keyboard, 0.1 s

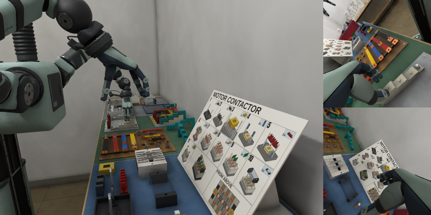R -95 90 529, -1 100 0, 89 1 46, 81, tips 13 -10 103, 18 89 104, 3 90 105, -11 90 102. L -207 331 1163, 0 100 5, -26 -5 96, 26, tips 13 -20 104, 20 -58 105, 5 -58 105, -9 -34 53. Base. Camera 394, -1 23 97, 100 4 0

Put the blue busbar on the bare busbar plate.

L> d13 r6 s16 q7 l1 x1
